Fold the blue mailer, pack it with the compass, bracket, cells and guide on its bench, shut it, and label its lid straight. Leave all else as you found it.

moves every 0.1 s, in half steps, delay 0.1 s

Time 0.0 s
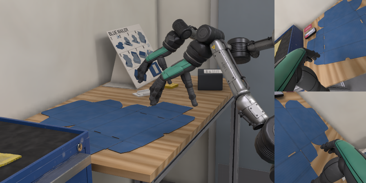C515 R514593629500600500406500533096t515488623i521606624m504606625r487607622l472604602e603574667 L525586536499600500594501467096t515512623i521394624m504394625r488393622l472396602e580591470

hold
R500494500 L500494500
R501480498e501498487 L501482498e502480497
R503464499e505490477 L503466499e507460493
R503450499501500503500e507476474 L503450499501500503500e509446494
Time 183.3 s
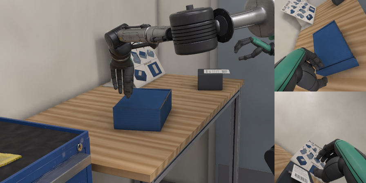C515 R612583699416553512448415508023t515528624i521565625m504566625r488566621l472568609e705571622 L490586565500600500499500400027t515474624i521433625m504433625r487432622l472430609e531527470

hold
hold
hold
hold
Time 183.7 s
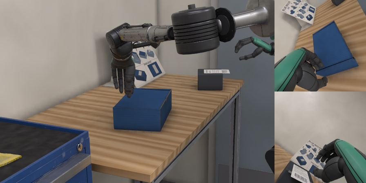C515 R613583699416553512448415508023t515528624i521565625m504566625r488566621l472568609e705571622 L491585565500600500499500400027t515474624i521433625m504433625r487432622l472430609e531527470

hold
R498526499501500506500e471524489
R497554498501500510500e451538484
R492568497501500513500
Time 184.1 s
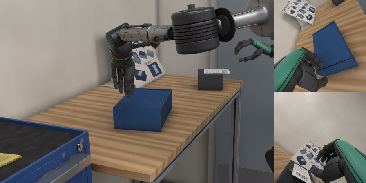C515 R612587699415551512450414507023t515528624i521565625m504566625r488566621l472568609e703573621 L491585565500600500499500400027t515474624i521433625m504433625r487432622l472430609e531527470

R487564499503500511500
R473554502503500511500
R461542506503500511500
R460526508
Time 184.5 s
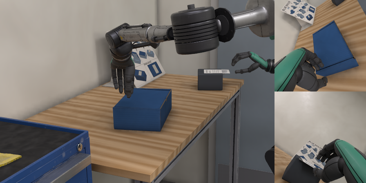C515 R608599699410542513458409506023t515528624i521565625m504566625r488566621l472568609e691579620 L491585565500600500499500400027t515474624i521433625m504433625r487432622l472430609e531527470

R464512505
R469506504
R475504503
R485502502
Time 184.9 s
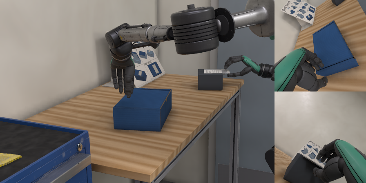C515 R600602700410541513460409506023t515528624i521565625m504566625r488566621l472568609e681579623 L491585565500600500499500400027t515474624i521433625m504433625r487432622l472430609e531527470

hold
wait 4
R502498501
hold
hold
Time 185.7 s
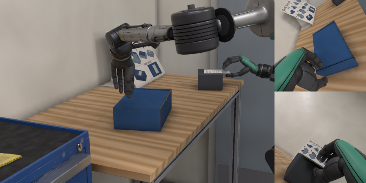C515 R599602700410541513459409506023t515528624i521565625m504566625r488566621l472568609e681579623 L491585565500600500499500400027t515474624i521433625m504433625r487432622l472430609e531527470

hold
Rt500506500i500496500m500495500r500495500l500495500
hold
Rt500505500i500495500m500495500r500495500l500495500
Rt500505500i500495500m500495500r500495500l500495500
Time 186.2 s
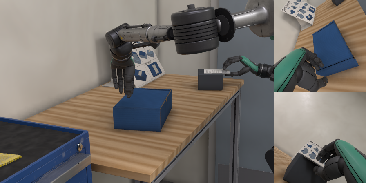C515 R599602700410541513459409506014t515533625i521562625m504561625r488562622l472563609e681579623 L491585565500600500499500400027t515474624i521433625m504433625r487432622l472430609e531527470

Rt500505500i500495500m500495500r500495500l500495500
Rt500505500i500495500m500495500r500495500l500495500
Rt500505500i500495500m500495500r500495500l500495500
Rt499505500i500495500m500495500r500495500l500495500
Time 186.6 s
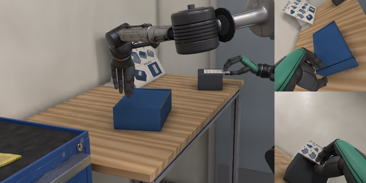C515 R599602700410541513459409506001t516539625i521555626m504555626r488555622l472556609e681579623 L491585565500600500499500400027t515474624i521433625m504433625r487432622l472430609e531527470

Rt500502500i500497500m500499500r500495500l500495500
Rt501508497i500497498m500498498r500496500
Rt502515494i499494497m500497497r500498499
Rt502518492i499492496m500495497r501496498
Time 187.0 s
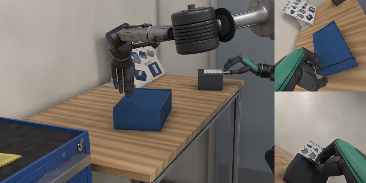C515 R599602700410541513459409506000t515541625i521554625m504554625r487552622l472552609e681579623 L491585565500600500499500400027t515474624i521433625m504433625r487432622l472430609e531527470

hold
R500496500t501516494r501496498
R500488500498500499500i500492497m501495498
R500476500499500494500
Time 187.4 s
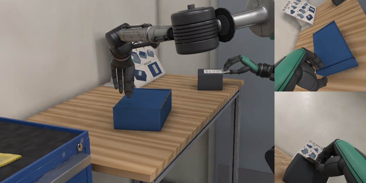C515 R599601700410541513459409505000t515542624i520553625m503554625r488552622l472551609e681579623 L491585565500600500499500400027t515474624i521433625m504433625r487432622l472430609e531527470

R497466501498500492500t502515494
R497456501498500492500e535492501
R496448500499500494500i499491496r499500500e536490504
R496436500
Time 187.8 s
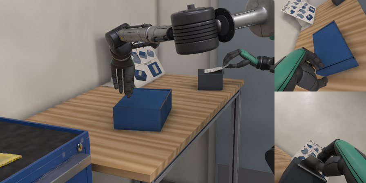C515 R599594700412546513454411506000t516544624i521554625m504554625r488549620l472551609e686578623 L491586565500600500499500400027t515474624i521433625m504433625r487432622l472430609e531527470

R496428500501500503500
R486428489501500506500
R469440466500500504500
R451454446501502503500e514508478
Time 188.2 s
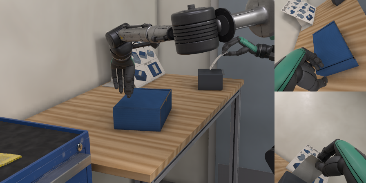C515 R595578697412545513456411506000t516544624i521554625m504554625r487549621l472551609e692577622 L491585565500600500499500400027t515474624i521433625m504433625r487432622l472430609e531527470

R438466430501502503500t501513495m500494498r501499500e509512475
R429474422e502514475
R427480421499502502500e497514479
R427480421e496510483
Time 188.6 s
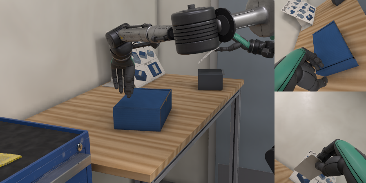C515 R583573684411544514457410507000t515543624i521554625m504553626r488549621l472551609e693579618 L491585565500600500499500400027t515474624i521433625m504433625r487432622l472430609e531527470

R428484419500502500500
R428486419
R428488419500502500500
R428490419
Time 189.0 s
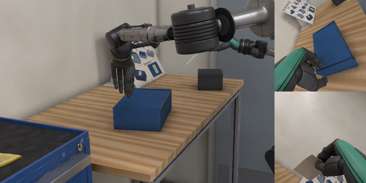C515 R565569664412544516457410508000t515543624i521554625m504553626r488549621l472551609e690581616 L491585565500600500499500400027t515474624i521433625m504433625r487432622l472430609e531527470

R428492419e477498514
R427494421502502501500e472496522
R427500421e465494525
R426502418500502500500e456494524
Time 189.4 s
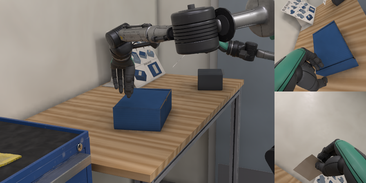C515 R552569649412544517457410508000t515543624i521554625m504553626r488549621l472551609e686581618 L491586565500600500499500400027t515474624i521433625m504433625r487432622l472430609e531527470

R428502419e447496516
R428506419e438504501
R428510419500502500500e433512486
R428512419e428516471
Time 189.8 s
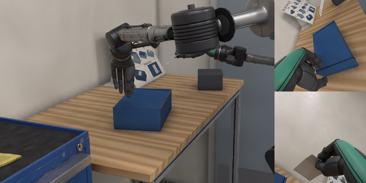C515 R535570629412544518457410509000t515543624i521554625m504553626r488549621l472551609e671581620 L491585565500600500499500400027t515474624i521433625m504433625r487432622l472430609e531527470

R428514419500502500500t501513495m501494497e428518457
R428516419
R430520420500502500500e427504461
R430522420
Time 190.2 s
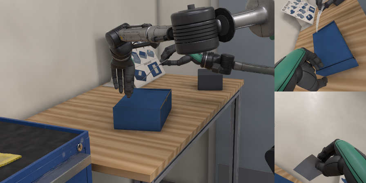C515 R519574612412544519457410509000t515543624i521554625m504553626r488549621l472551609e656584610 L491585565500600500499500400027t515474624i521433625m504433625r487432622l472430609e531527470

R429522422500502500500
R445518437
R474508470
hold
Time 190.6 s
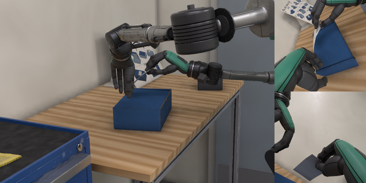C515 R509578599412544520458410510000t515543624i521554625m504553626r488549621l472551609e645583603 L491586565500600500499500400027t515474624i521433625m504433625r487432622l472430609e531527470

hold
hold
hold
R500502500
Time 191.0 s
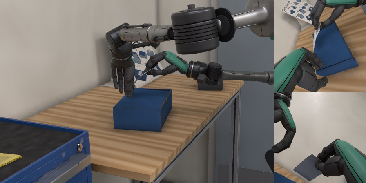C515 R509577599412544520458410510000t515543624i521554625m504553626r488549621l472551609e644583602 L491585565500600500499500400027t515474624i521433625m504433625r487432622l472430609e531527470

hold
R499502502
hold
hold
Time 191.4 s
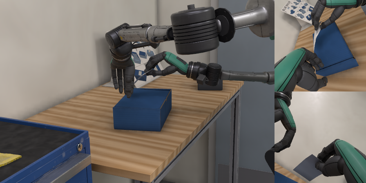C515 R508578599412544520457410510000t515543624i521554625m504553626r488549621l472551609e644583602 L491585565500600500499500400027t515474624i521433625m504433625r487432622l472430609e531527470

Rt501512495m500493496
R500502500501500498500 L501500503
R501516503506500494500 L502502520497500501500
R500530507513500491500 L502504539493502500500
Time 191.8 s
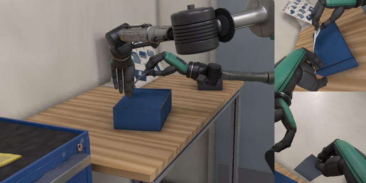C515 R508579599413545521456411508000t515543624i521554625m504553625r488549621l472551609e644583602 L491586566500600499499499400027t515474624i521433625m504433625r487432622l472430609e530527472

R498534506510498492500 L501506548490502501500
R500528504 L502508549490502501500
R506522499500500496500 L502506549492502502500
R512518496500500493500 L502504549492502502500
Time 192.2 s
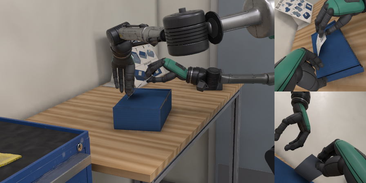C515 R508585601415547522453412504000t515543624i521554625m504553625r488549621l472551609e644583603 L491587575500600493497493400027t515474624i521433625m504433625r487432622l472430609e527529480

R513516494498500492500 L502506546492502502500
R512518496496500491500 L503506547493502500500
R511520497496500491500 L506508546494502501500
R510520499498500492500 L507512545
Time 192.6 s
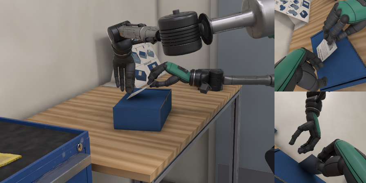C515 R511590600418554522446416505000t515543624i521554625m504553625r488549621l472551609e647584602 L491589586500599487496487401027t515474624i521433625m504433625r487432622l472430609e525531495

R508522498498500492500 L510514544
R507522497499500490500 L513514544500500500500
R506522499497500489500 L514516542
R506518499496500491500 L512514538
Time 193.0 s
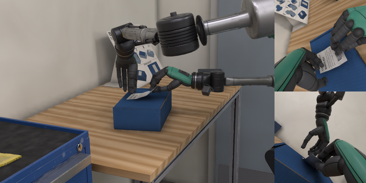C515 R513594599422558521441419506000t515543624i521554625m504553625r488549621l472551609e648585603 L493592594500599486496486401027t515474624i521433625m504433625r487432622l472430609e525533501

R503512499499500494500 L508508524
hold
L500500500
hold
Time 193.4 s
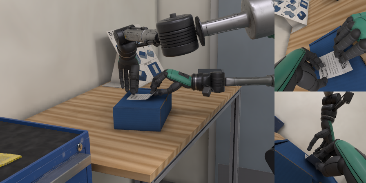C515 R513597599424561521439421507000t516543624i521554625m504553625r488549621l472551609e648584604 L494593599499599486495486401027t515474624i521433625m504433625r487432622l472430609e525534506

hold
hold
R500498500
hold
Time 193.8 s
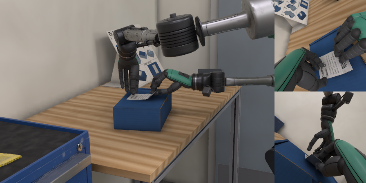C515 R513597599424561521439421507000t516543624i521554625m504553625r488549621l472551609e648584604 L494593599499599486495486401027t515474624i521433625m504433625r487432622l472430609e525534506

hold
hold
R502498501500496500500
R502498501500492500500
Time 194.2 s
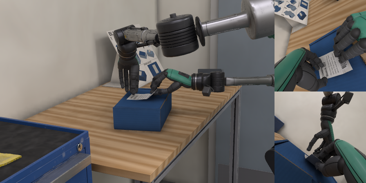C515 R513597599424561520439421507000t515543624i521554625m504553625r488549621l472551609e648584604 L494593599499599486496486401027t515474624i521433625m504433625r487432622l472430609e525534506

hold
R502500501
hold
hold
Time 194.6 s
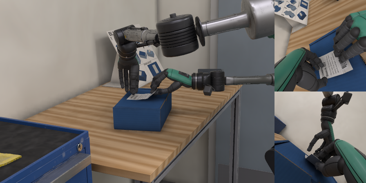C515 R514596599423561518438421505000t516543624i521554625m504552625r488549621l472551609e649584606 L494593599499599486496486401027t515474624i521433625m504433625r487432622l472430609e525534506

R500498500t500506498i500495498m500497498 L503508499e499496502
R500496500t501500500i500499500m500499500 L503516502
R500494500t500499500i500501500m500501500r500501500l500501500 L503518502
R500494500t500498500i500502500m500502500r500502500l500502500 L506520502
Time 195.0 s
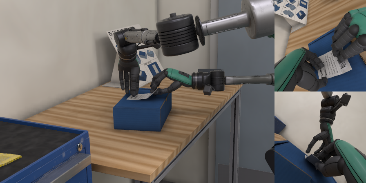C515 R513596599423561518438421505000t516542624i521555625m504553625r488549621l472551609e649583606 L494595599499599486495486401027t515474624i521433625m504433625r487432622l472430609e525534506

R500494500t500498500i500502500m500503500r500503500l500503500 L504520500
R500494500t500497500i500503500m500503500r500504500l500504500 L504522500
Rt499492500i500505500m500506500r500508500l500508500 L504522498
Rt499491500i500504500r500509501l499508500 Li501496501m500498501
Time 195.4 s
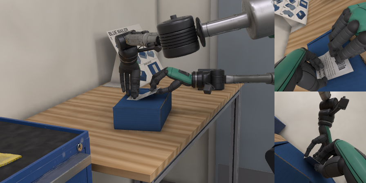C515 R513595599423561518438421505004t516538624i521558625m504556625r488553620l472555609e648583607 L495597600499599488496488401024t515474624i520436624m504435624r487432622l472430609e525535507

Rt499492500m500504500r500508501l500507500 Li501494502
Rt499495500 Li501493502m500496502
Rt499497500
Li501492502m499495502
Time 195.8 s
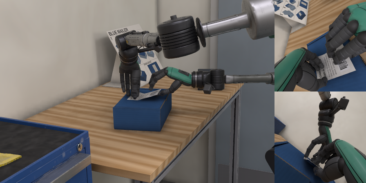C515 R513595599423561518438421505016t515530624i521561625m504561625r488562621l472564609e648583607 L495597600499599488496488401023t515474624i521437624m504435624r487432622l472430609e525535507

Rt499500500 Li501491502
R506500499 Li501491503m499495503
R511500497t499501500 Li501490503m499494503
R515500498t499501500 Li501489503
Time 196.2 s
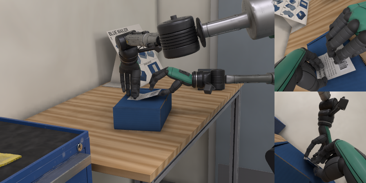C515 R514595599423561518438421505016t515530624i521561625m504561625r488562621l472564609e649583607 L495597600499599488496488401024t515474624i521436625m504435624r487432622l472430609e525535507

R517498496t499501500 Lm500494503
R519498496t500501500 Li501489502m500494503
R514502497 Li501489501
R515504498t501501500 Lm500494502
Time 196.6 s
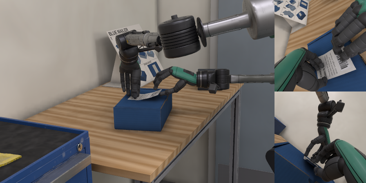C515 R518595598423561518439421505015t514531624i521561625m504561625r488562621l472564609e653584608 L495597600499599488496488401026t515474624i521434625m504433625r487432622l472430609e525535506

R517502496 Li501489501
R511500497 Li500489502
hold
hold
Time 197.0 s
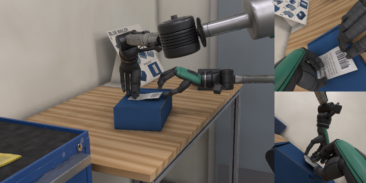C515 R521595597423561518439421504014t515532624i521561625m504561625r488562621l472564609e655584609 L495597600499599488496488401026t515474624i521433625m504433625r487432622l472430609e525535506

hold
R498502503
R503502502 Lm501494502
R524508496493504500500 Li500490502
R545516488487508501500 Lm501494503
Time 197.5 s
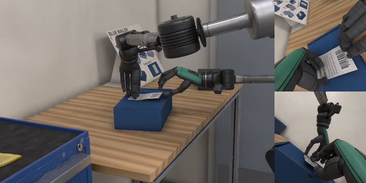C515 R522595597423561518439421505014t515532624i521561625m504561625r488562621l472564609e655585609 L495597600499599488496488401026t515474624i521433625m504433625r487432622l472430609e525535506

R544530490489508503500
R525544494492504502500e531518458
R500556500e507514459 Li499490502
R485558505e490508470 L504522498
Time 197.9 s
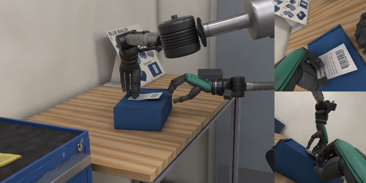C515 R530603595423562517440421514014t515532624i521561625m504561625r488562621l472564609e664589601 L495597600499599488496488401027t515474624i521433626m504432626r487432622l472430609e525535506

R485538505e488502485 L521520492
R493516503m500501501e495500497 L544520487m500495502
Rm500502502 L557520484494502498500
Rm500502502 L558520482
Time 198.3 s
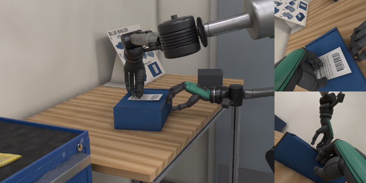C515 R529607595422561517441421513014t515532624i521561625m504560625r488562621l472564609e663589599 L502597598498599489496489401031t515474624i519428627m504429627r487432622l472430609e525535502

L558520482i501496500m500499500
R494508506499502497500m500502501 L557518481i502499500m500500499
L557516481i502501499m500501499
Rm500503501 L553514484i502502499
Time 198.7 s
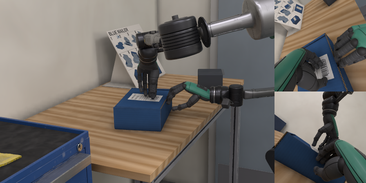C515 R529607595423561517441421514014t515532624i521561625m504560625r488562621l472564609e663589598 L514597595499599488496488401031t515474624i520427626m504429626r487432622l472430609e525535496

L534512488i502502499m500503499
R494506506 Li502502500e498494499
Rm500502502 Li501502501m500502500
Li500502501
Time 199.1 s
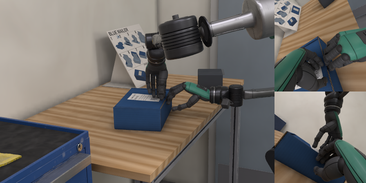C515 R529608595423561517440421514014t515532624i521561625m504561625r488562621l472564609e663589598 L518598594499599487495487401028t515474624i522430625m504432625r487432622l472430609e525534494

Li500502500
R501502506t500497500i500504500m499506501r500504500l500504500 L499504497i500502500
R522484509t500491500i500510500m499512501r500509500l500509500 L499482494i500503500
R540462516t500488500i500513500m499516500r500510500l500511500 L496460483
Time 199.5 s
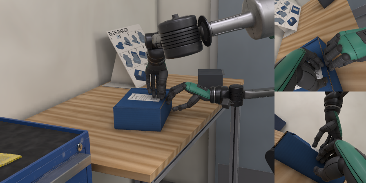C515 R529608596423562517440421514019t515530624i521563625m504564626r488564621l472566609e663590599 L518598594499599487495487401027t515474624i522432626m504433625r487432622l472430609e525534495

R542442524i500509500m500510499r500509500l500509500 L492444452
R533430530m500503499 L488446417i499500499
R525426532m500498499 L484448402
R520434529m500498500 L480448400
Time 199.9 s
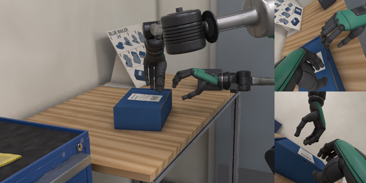C515 R537595601423562517440421514040t515520624i521574625m504576625r488575622l472577609e671588607 L517587582499599486495486401026t515474624i521434625m504433625r487432622l472430609e526529484

R512462519 L481448403
L484454412
L491472447
L496490481
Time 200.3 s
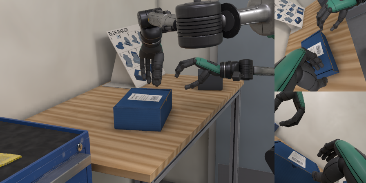C515 R539588605423562517440422514040t515519624i521574625m504575625r488575622l472577609e673584615 L513577562499599487496487401026t515474624i521433625m504433625r487432622l472430609e533523466

R499500502
L499500502
R491498504
R458498507499500494500
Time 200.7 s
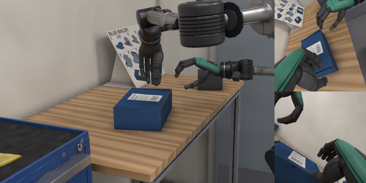C515 R538588605423562517440421514040t515519624i521574625m504574625r488575622l472577609e672584615 L513576562499599486495486401026t515474624i521433625m504433625r487432622l472430609e534523465

R423496510498500492500
R406496514497500489500
R405496516497498489500e405470511
R406496514497498489500e407466505
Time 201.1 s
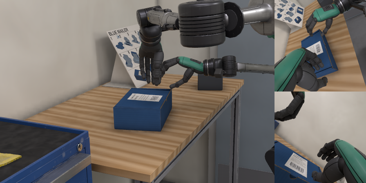C515 R523588607427567516435426515040t515519624i521574625m504574625r488575622l472577609e658581618 L513576561499599486495486401026t515474624i521433625m504433625r487432622l472430609e534523465

R408494515497500489500e406460500
R409494513497500489500e405454497
R409498513497500489500e409450487
R411516517e413454473
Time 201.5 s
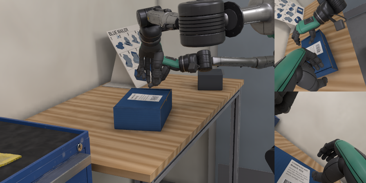C515 R503587610433573515429431516040t515519624i521574625m504574625r488575622l472577609e638573618 L513576562499599486495486401026t515474624i521433625m504433625r487432622l472430609e534522465

R424530516499500497500e426456468
R457530508e454472478
R486520503e484488492
R502518501
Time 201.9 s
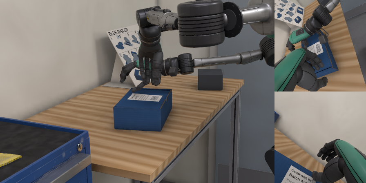C515 R490592612435574514427433516040t515519624i521574625m504574625r488575622l472577609e623564612 L513577561500599486495486401026t515474624i521433625m504433625r487432622l472430609e534522465

R503516499
R500518500e498498496
R499520502 L500500500
Rt500496501
